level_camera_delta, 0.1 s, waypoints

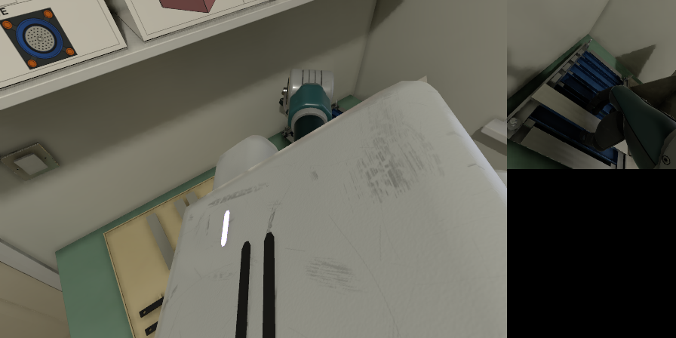R 188 764 810, 0 100 1, 82 0 57, 37, tips 15 21 124, 24 73 125, 6 74 126, -10 40 65, -21 39 59. Base. Camera 1649, -5 76 65, 100 7 0

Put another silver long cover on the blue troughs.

R499496499499500500499t500500500i500501500m500500500r500500500l500501500 B500500499
